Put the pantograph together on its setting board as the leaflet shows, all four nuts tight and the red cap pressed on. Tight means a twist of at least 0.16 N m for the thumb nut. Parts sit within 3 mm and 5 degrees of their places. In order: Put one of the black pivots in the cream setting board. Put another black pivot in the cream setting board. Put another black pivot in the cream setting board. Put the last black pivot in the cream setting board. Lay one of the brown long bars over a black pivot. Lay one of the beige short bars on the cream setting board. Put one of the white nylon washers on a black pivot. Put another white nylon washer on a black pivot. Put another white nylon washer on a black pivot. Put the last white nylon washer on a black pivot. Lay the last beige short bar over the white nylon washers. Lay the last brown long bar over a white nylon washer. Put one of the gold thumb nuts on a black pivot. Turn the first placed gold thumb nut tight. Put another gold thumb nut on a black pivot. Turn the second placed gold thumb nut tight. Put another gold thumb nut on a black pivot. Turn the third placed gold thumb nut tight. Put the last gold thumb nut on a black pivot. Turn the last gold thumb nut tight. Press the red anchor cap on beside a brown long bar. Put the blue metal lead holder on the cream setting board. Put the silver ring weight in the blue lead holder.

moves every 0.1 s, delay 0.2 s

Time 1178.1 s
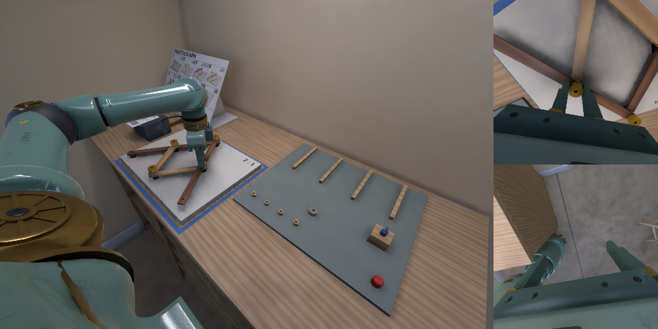C539 R636556200500600500574500432110e607529140 L464602376499600500486500599025e409545330

L499501500500500500500
hold
L499501500500498500514
L500501500500482500509
L500500500500460500500
L500499500500448500500
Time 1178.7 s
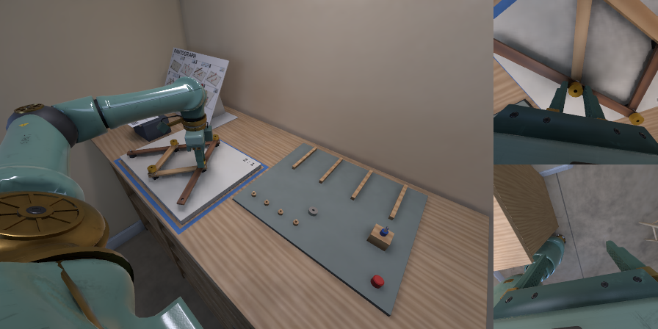C539 R636556200500600500574500432110e607529140 L464602376500600500486500599039e408546330

L500499499500446500500
L500499499500446500500
L499500500500446500500
L499500500500445500500
L500500500500445500500
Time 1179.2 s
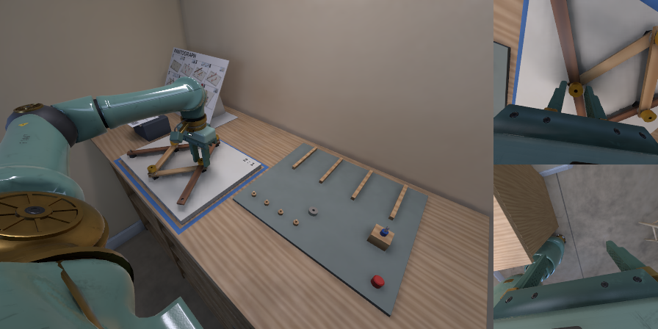C539 R636556200500600500574500432110e607529140 L464602376501600500411501546034e408546330

L500499500500446500500
L500499500500446501500
L500499499500446501500
L500500499500446500500
L500500500500445500500
